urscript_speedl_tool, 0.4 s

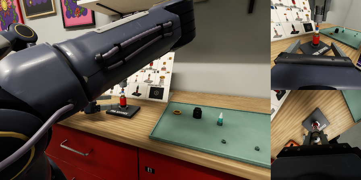R -62 146 604, 0 100 0, 48 0 -87, 29. L -114 225 584, 92 9 39, 39 0 -92, 110. Base. Camera 288, -1 29 96, 100 3 0

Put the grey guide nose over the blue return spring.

speedl(in_tool([-0.002, -0.001, 0.025, 0.00, 0.00, 0.00]), a=5) # right
rq_move(255) # right
speedl(in_tool([0.000, 0.000, 0.000, 0.00, 0.00, 0.00]), a=5) # left
rq_move(0) # left
set_base([0.000, 0.000, 0.000])
